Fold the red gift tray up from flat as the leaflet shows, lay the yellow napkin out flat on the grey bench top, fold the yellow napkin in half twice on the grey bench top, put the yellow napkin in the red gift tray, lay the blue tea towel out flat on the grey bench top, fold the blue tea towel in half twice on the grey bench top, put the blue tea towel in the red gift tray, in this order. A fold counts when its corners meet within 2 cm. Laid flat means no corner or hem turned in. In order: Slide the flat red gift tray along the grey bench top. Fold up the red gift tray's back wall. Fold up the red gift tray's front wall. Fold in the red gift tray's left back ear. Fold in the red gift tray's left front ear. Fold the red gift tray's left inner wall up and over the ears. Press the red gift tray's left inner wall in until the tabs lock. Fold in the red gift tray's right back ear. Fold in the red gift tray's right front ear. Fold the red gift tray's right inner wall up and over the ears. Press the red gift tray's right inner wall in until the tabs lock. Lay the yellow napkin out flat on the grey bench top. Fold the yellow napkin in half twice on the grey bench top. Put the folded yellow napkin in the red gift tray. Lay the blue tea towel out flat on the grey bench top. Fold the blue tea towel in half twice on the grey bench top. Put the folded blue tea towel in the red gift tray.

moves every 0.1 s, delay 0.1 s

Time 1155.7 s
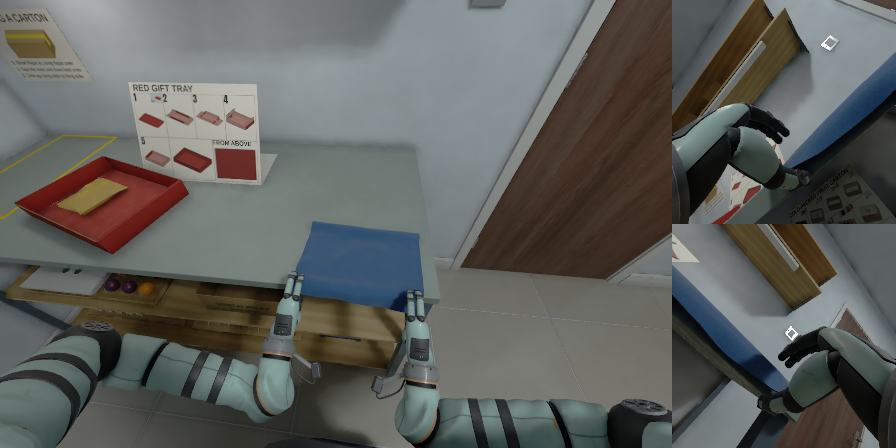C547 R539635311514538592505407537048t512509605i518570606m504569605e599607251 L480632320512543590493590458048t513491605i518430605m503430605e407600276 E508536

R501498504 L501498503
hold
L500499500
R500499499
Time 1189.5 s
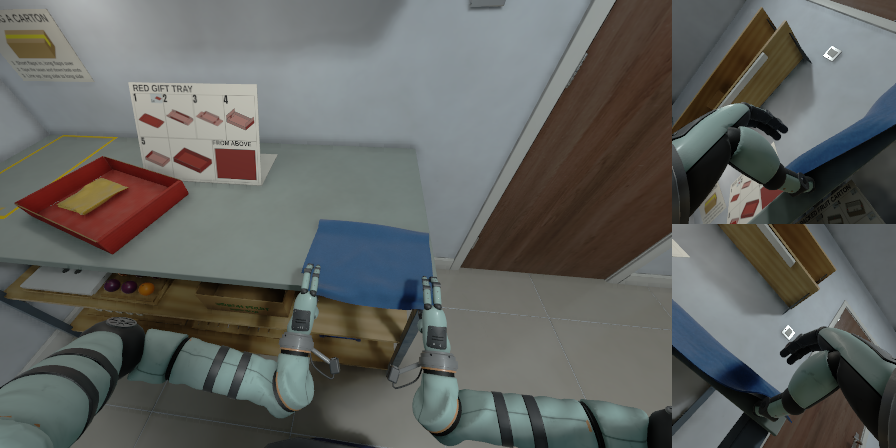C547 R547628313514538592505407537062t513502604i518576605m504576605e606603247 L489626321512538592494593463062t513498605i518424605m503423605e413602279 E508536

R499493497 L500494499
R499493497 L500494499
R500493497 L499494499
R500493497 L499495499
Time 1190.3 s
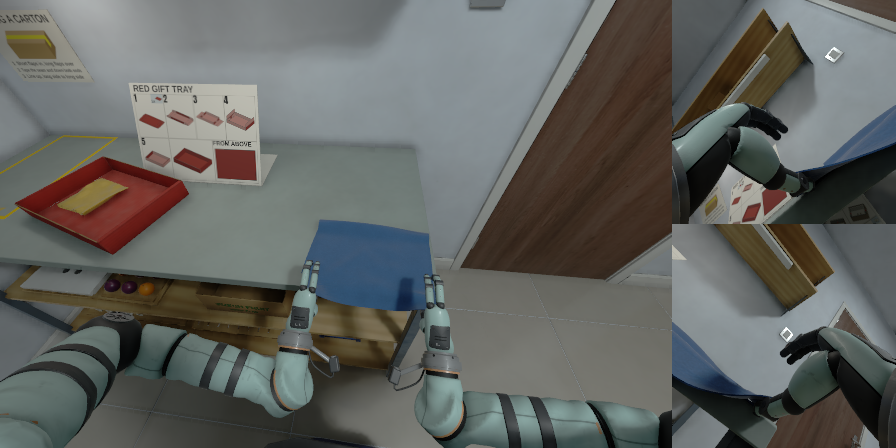C547 R546624312514538592505407537062t513502604i518576605m504576605e608602247 L489622321513538592494593463062t513498605i518424605m503423605e412601280 E508536

R500497498
L500498499
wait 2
Rt500501500i500499500m500499500 L500499499t500501500i500501500m500501500
R499500499t500505500i500495500m500495500 L500501498t500496500i500505500m500505500
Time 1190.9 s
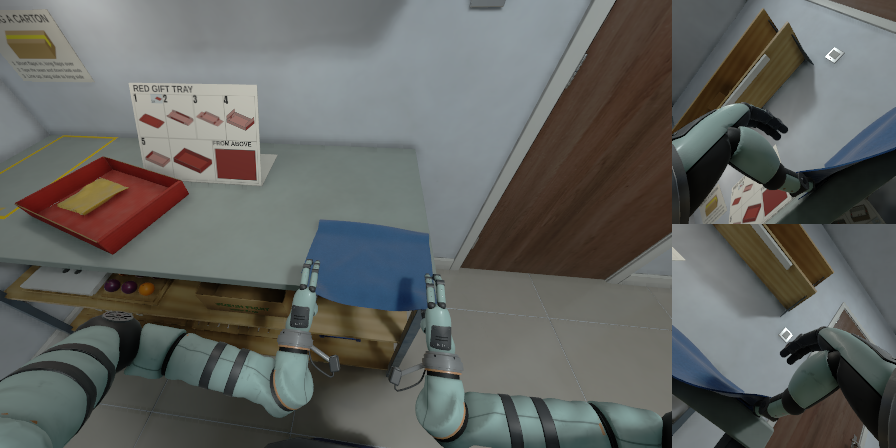C547 R546623311514538592505407537062t513502604i518576605m504576605e608602246 L489622321513538592494593463062t513498605i518424605m503423605e412601280 E508536

R499502498 L499502497
R499503498t500505500i500495500m500495500 L499503497i500505500m500505500
R500503498t500505500i500495500m500495500 L500503497t500497500i500505500m500505500
R500503497t500505500i500495500m500495500 L500503498t500496500i500505500m500505500
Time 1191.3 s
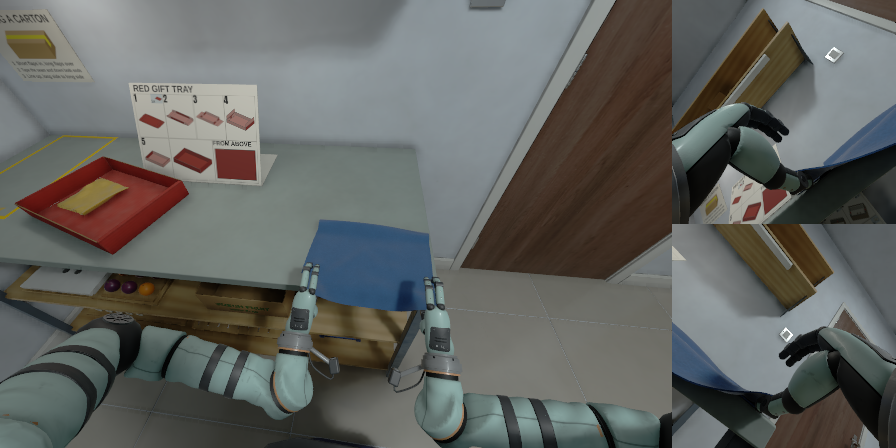C547 R546624311514537592504407537053t513506604i518572605m504571605e608602246 L489623320512538592494593463054t513495605i518428605m503428605e412601279 E508536

R499503497t500504500i500495500m500495500 L500503498i500505500m500505500
R499503498t500504500i500495500m500495500e498501502 L500503498t500496500i500505500m500505500
R500503498t500504500i500495500m500495500 L500503498t500496500i500505500m500505500
R500504498t500504500i500495500m500495500 L500504497t500496500i500505500m500505500
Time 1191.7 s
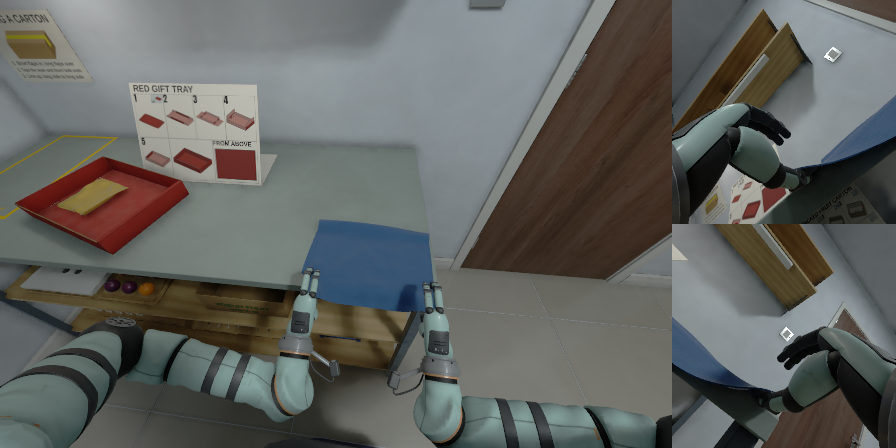C547 R546626310514537592504407537042t513511604i518566605m504565605e607603246 L489625320512538592494593463044t513491605i518434605m503434605e413603279 E508536

R499503498t500504500i500495500m500495500 L499503497t500496500i500505500m500505500
R499501498t500504500i500495500m500495500 L499501498t500496500i500505500m500505500
Rt500504500i500495500m500495500 Lt500495500i500505500m500505500
Rt500504500i500495500m500495500 Lt500495500i500505500m500505500
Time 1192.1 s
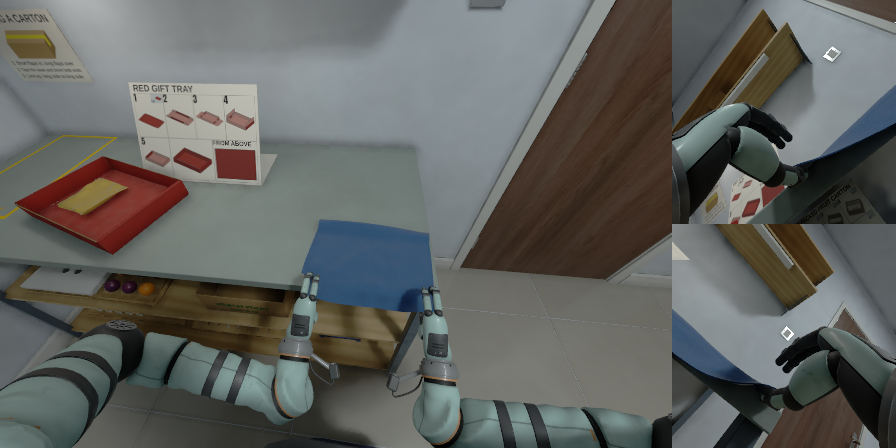C547 R546628310514538592504407537030t513516605i518559605m504559605e607604245 L489627319513538592494593463032t513486605i518441605m504441605e413603278 E508536

Rt500504500i500495500m500495500 Lt500495500i500505500m500505500
Rt499505500i500495500m500495500 Lt500495500i500505500m500505500
Rt499505500i500495500m500495500 Lt500494500i500505500m500505500
Rt500505500i500495500m500495500 Lt500494500i500505500m500505500
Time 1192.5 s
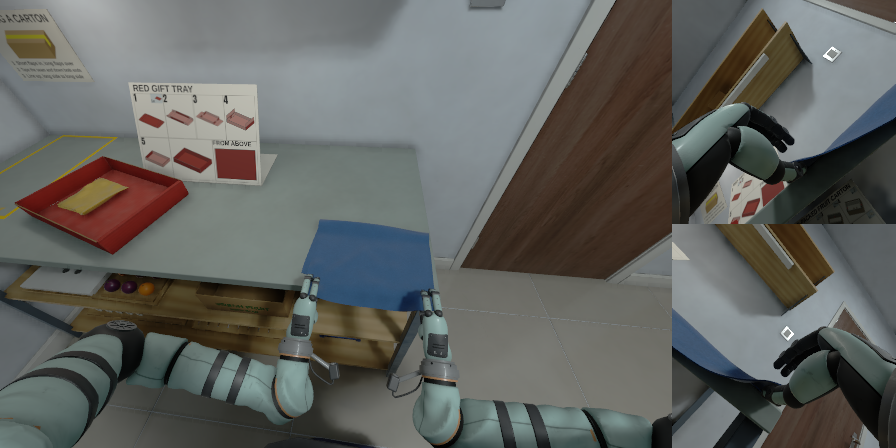C547 R546628310514538592505407537021t513520605i518554605m504553605e607604245 L489627319513538592494593463022t513481605i518446605m504446605e413603278 E508536

Rt500505500i500495500m500495500 Lt499494500i500506500m500505500
Rt500505500i500494500m500495500 Lt499494500i500506500m500505500
Rt500505500i500494500m500495500 Lt500494500i500506500m500506500
Rt500505500i500494500m500495500 Lt500494500i500506500m500506500
